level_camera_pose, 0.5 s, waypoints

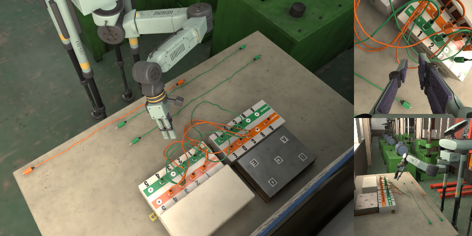R -15 886 477, 29 89 -36, -22 -30 -93, 21. Base. Camera 1009, 1 86 52, 100 -1 0
R496721369529589464478470407021 B500500500

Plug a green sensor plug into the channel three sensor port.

R480724371506598480531479407021
